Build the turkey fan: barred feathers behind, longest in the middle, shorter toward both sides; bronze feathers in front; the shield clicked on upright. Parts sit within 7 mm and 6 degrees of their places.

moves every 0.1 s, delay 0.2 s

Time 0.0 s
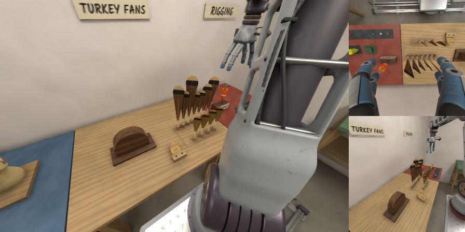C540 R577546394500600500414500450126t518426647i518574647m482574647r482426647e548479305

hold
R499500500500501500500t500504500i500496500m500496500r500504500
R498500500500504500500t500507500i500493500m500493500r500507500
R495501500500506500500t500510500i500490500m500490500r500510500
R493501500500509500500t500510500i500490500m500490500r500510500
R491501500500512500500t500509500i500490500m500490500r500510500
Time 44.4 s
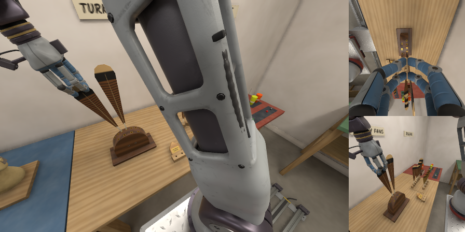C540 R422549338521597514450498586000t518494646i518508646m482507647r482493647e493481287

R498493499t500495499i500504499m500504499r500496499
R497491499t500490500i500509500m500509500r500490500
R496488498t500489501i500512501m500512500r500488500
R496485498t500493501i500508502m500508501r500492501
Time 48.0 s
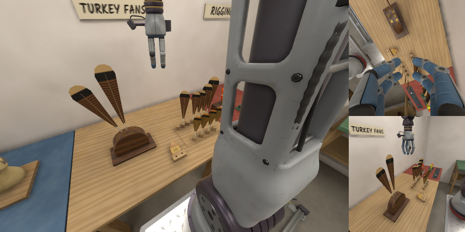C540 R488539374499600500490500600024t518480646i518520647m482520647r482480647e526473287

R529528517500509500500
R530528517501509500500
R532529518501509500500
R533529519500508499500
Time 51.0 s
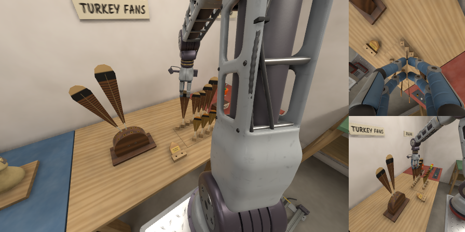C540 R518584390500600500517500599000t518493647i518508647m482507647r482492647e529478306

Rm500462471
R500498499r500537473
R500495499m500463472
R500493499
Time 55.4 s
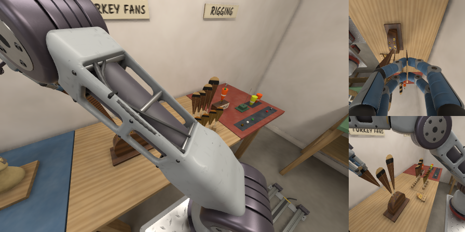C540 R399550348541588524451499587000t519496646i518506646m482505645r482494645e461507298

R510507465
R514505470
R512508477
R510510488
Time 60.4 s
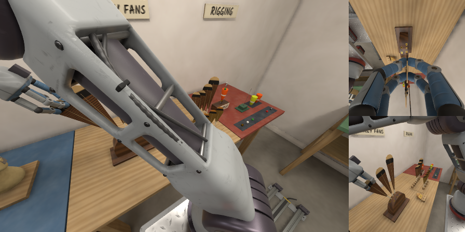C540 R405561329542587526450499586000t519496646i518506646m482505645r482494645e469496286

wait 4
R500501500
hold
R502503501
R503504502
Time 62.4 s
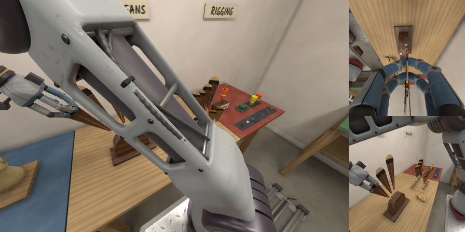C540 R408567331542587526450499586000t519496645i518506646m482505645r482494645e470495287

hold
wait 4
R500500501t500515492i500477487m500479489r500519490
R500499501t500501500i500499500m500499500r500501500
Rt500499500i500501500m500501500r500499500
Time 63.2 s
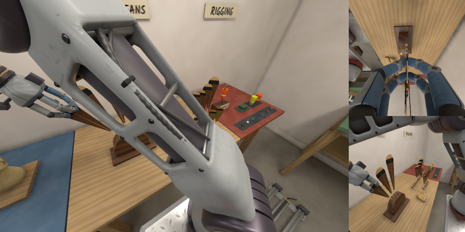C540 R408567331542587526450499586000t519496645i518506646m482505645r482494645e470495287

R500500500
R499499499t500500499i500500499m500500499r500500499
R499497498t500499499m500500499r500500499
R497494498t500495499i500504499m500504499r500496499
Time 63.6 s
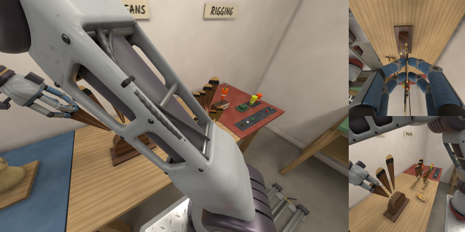C540 R408567332542587526450499586000t519493646i518509646m482508646r482492646e470495287

R495491497t500489500i500509500m500510500r500490500
R494489496t500489501i500510501m500511501r500488501
R494486496i500507501m500508501r500492502
R491483495r500497501
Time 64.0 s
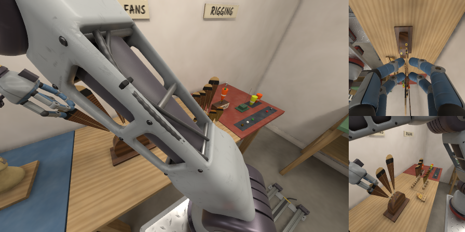C540 R407564330542587526450499586012t519486646i518514646m482513645r482486645e470495286

R490482493
R493487495
R496492498
R498497499
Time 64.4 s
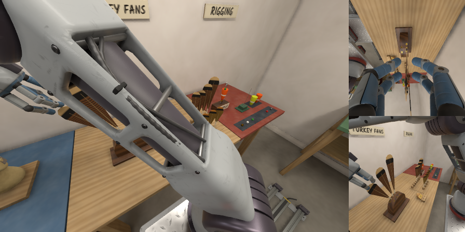C540 R403557328542587526450499586022t519481646i518519646m482519646r482481646e468497286

R499499499
hold
hold
R503494502499500501500t500501500i500498500m500499500r500502500
R507487505t500505499i500493498m500493498r500507498
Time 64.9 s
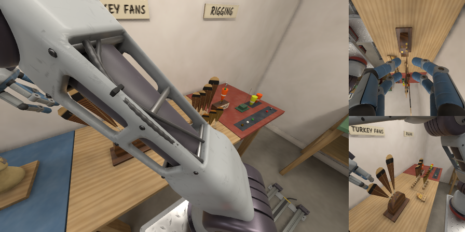C540 R402556328542587526450499586022t519481646i518519646m482519646r482481646e467497285

R510479507498500503500t500501500i500498500m500499500r500501500
R511475507498500504500i500501500
R515466509497500505500i500503501
R517461511497500505500
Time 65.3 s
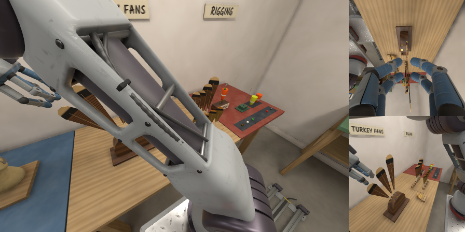C540 R405551329540588524450499586015t519484646i518515646m482515645r482485646e470495286

R521461513496500505500
R524464515497501505500
R528470519498503504500
R531476521498504503500
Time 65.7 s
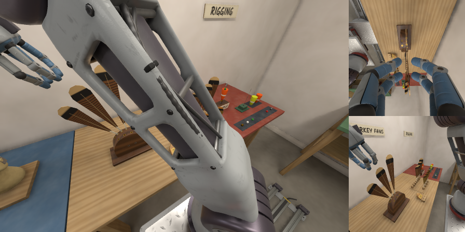C540 R412535334533592520450499586019t519482646i518517646m482517646r482482646e479489288

R534485524498504502500
R537490525499505501500
R537494525500505501500
R537496525500505501500
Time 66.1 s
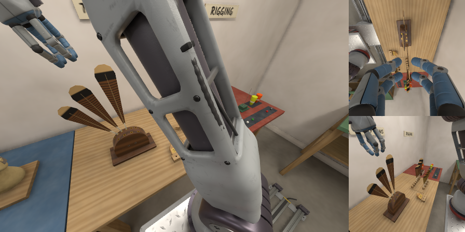C540 R425525342529594515454500589019t519482646i518517646m482518646r482482646e489484290

R538496525500505501500
R538498525500506500500
R538500524500506499500
R536504523500506498500
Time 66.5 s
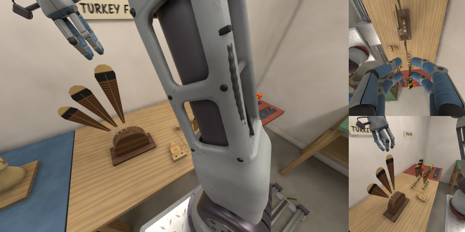C540 R441523353529595513461499592019t519482646i518517646m482518646r482482646e499480291

R537509524500506498500
R537514525500506497500
R536518525501506495500
R534521523501507494500
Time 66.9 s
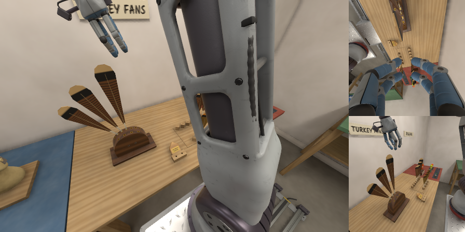C540 R457524363531595509470500595019t519482646i518517646m482518646r482482646e506478293

R532525522501507493500
R531527520501507493500
R529529519501506493500
R528530518501506493500
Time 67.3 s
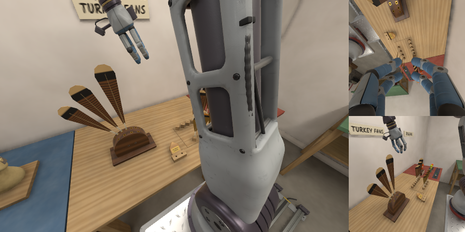C540 R473533373539592507480502598019t519482646i518517646m482518646r482482646e509478297

R528529519501507493500
R529527519501507493500
R530527520501506493500
R530526519501506494500
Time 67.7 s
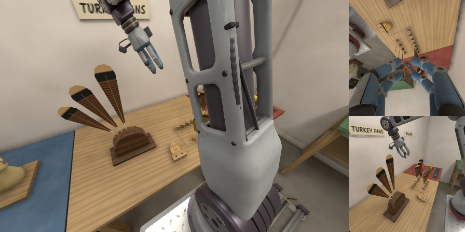C540 R485546381549587503490502599019t519482646i518517646m482518646r482482646e509480303

R529527519500507494500
R529528518500507493500
R529529519501506493500
R529528519501506493500
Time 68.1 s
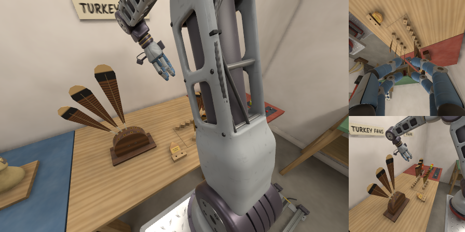C540 R499557390557582498500502600019t519482646i518517646m482518646r482482646e509484311

R529528519501507493500
R530527518501507494500
R531528515501505494500
R529530511501504495500t500501500i500499500m500499500r500501500
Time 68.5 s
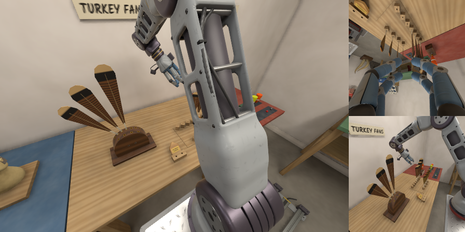C540 R511569397565576492510501599019t519482646i518517646m482518646r482482646e509490322

R525528506500503497500t500502499i500497499m500498499r500503499
R522523502t500509497i500486495m500487495r500514495
R517517499t500502500i500498500m500498500r500502500
R513513499t500504499i500493498m500494498r500506498
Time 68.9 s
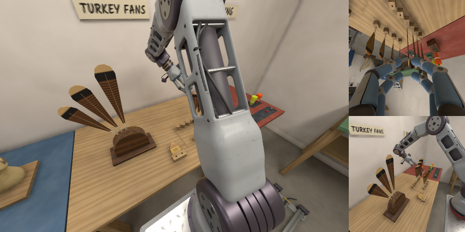C540 R524582402569571488517500598018t519483646i518517646m482517646r482483646e511495330

R510510499t500510496i500486494m500486494r500514494
R509509499t500498501i500504502m500504502r500496502
R509508499m500507504
R508507499
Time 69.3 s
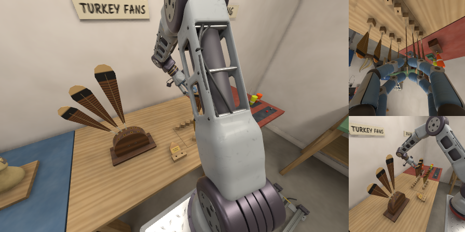C540 R530588402569571488517500598001t519490644i518507643m482508643r482493643e513496332

R506505499
R504504499
hold
hold
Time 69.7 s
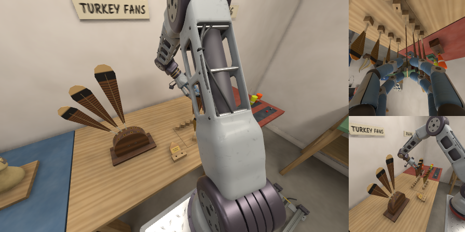C540 R534591402569571488517500598013t519485646i518514647m482514647r482486646e514496332

hold
Rt500503500i500496500m500496500r500503500
Rt500504500i500495500m500495500r500505500
Rt500504500i500495500m500494500
Rt500504500i500494500m500494500r500505500
Rt500504500i500495500m500494500r500505500
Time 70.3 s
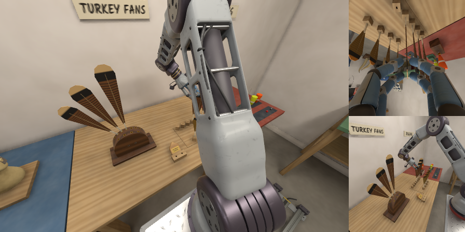C540 R534591401569571488517500599009t519487646i518512647m482512647r482487647e514496332

Rt500504501i500495500r500505500
Rt500504500m500499499r500501499
Rt500510495i500483492m500483491r500516492
Rt500520487i500468479m500468479r500531480
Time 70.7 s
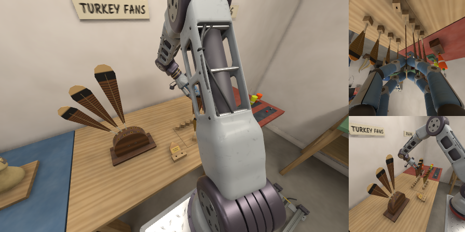C540 R534591401569571488517500598000t519491647i518507647m482507648r482492647e514496332

Rt500528480i500459467m500459468r500541469
Ri500460468m500460469r500540470
R500499500t500526482i500461469m500461470r500539471
R500497499t500526483
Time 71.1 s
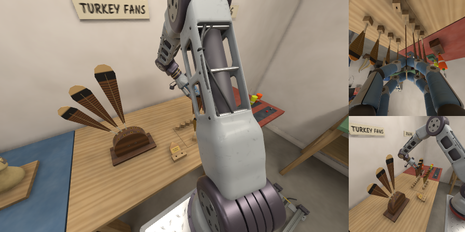C540 R534591401569571488517500599000t519494645i518505646m482505646r482493646e514496332

R500495499
R499493500
R499488501
R500481500
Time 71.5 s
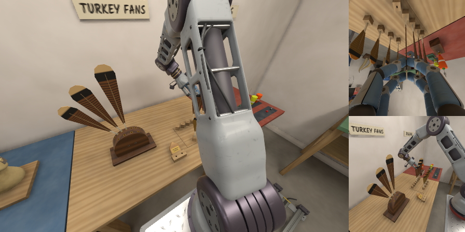C540 R534590401569571488517500599000t519494645i518505646m482505646r482494646e514496332

R499473499500499501500
R496467499500498502500
R491468497499496505500
R484475496498493509500
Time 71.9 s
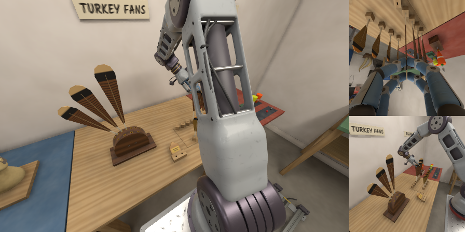C540 R534582401569571489517500599000t519494645i518505646m482505646r482494646e515493329

R480483495498491511500
R478489495498490512500
R478493494498490512500
R479494493498490512500
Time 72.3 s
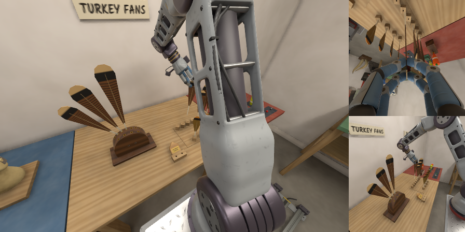C540 R527572400561579493507503600000t519494645i518505646m482505646r482494646e517487320

R479494491498491512500
R478496490498491512500
R478498489498490512500
R480499488498490512500
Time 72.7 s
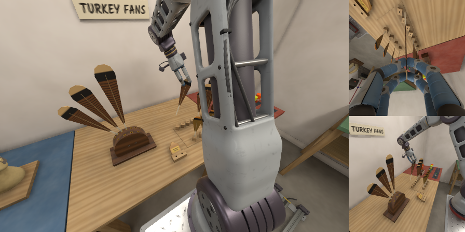C540 R517569397547588499492506599000t519494645i518505646m482505646r482494646e518483313

R481501486498490512500
R481503486498491512500
R481504485497491512500
R482505485497490512500
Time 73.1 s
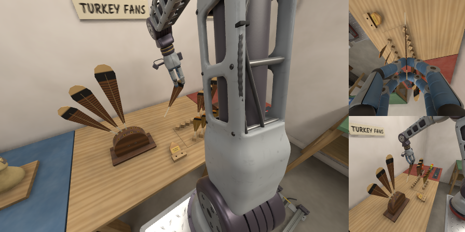C540 R508569392531595502476506597000t519494645i518505646m482505646r482494646e520479306

R482506484498490512500
R481505484498490512500
R481506485498491511500
R483507488498493510500
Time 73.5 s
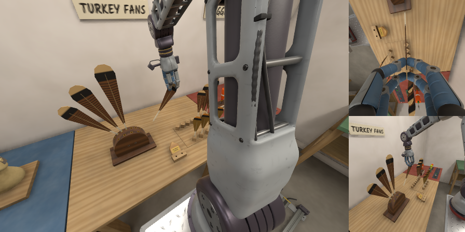C540 R499571385514599502461504592000t519494645i518505646m482505646r482494646e522477300

R486508490499495507500
R489508493
R493506495500499501500
R497504498
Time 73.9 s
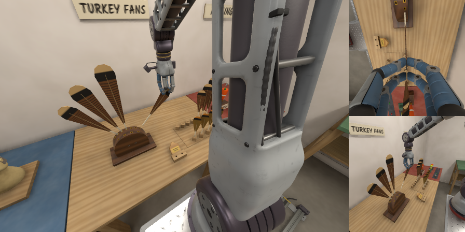C540 R491574380500600501451500587000t519494645i518505646m482505646r482494646e523476297

hold
R500500500
hold
hold
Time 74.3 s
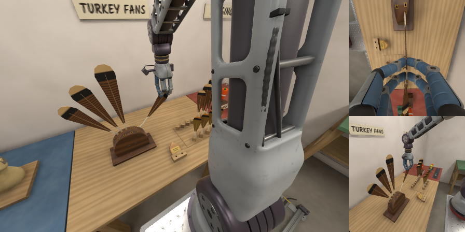C540 R489576378500600501450499587000t519494645i518505646m482505646r482494646e522476297

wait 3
R499501500i500460468m500462471
R499502500
R499502500501501500500
R499501499
hold
R499500499
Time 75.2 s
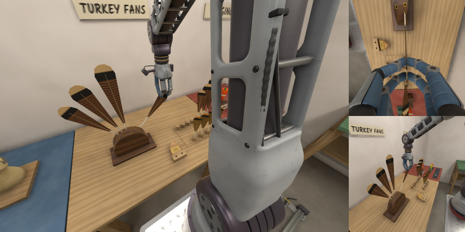C540 R489576378500600501451499587000t519494645i518505646m482505646r482494646e522476297

hold
hold
hold
hold
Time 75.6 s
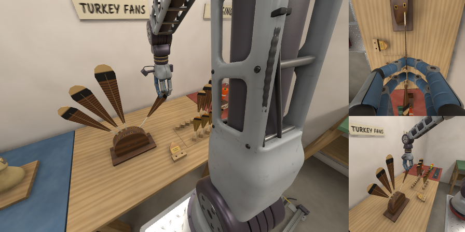C540 R489576378500600502451498587000t519494645i518505646m482505646r482494646e522476297

hold
hold
R500501500
R501501500
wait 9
R499501500
hold
R499501499
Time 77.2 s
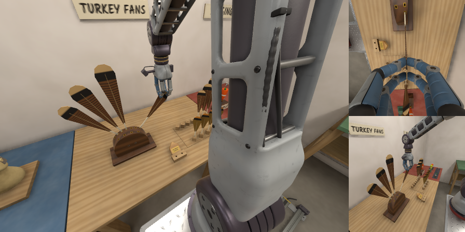C540 R489577378500600502451498587000t519494645i518505646m482505646r482494646e522476297

R499502499
hold
R499501500
R498501500
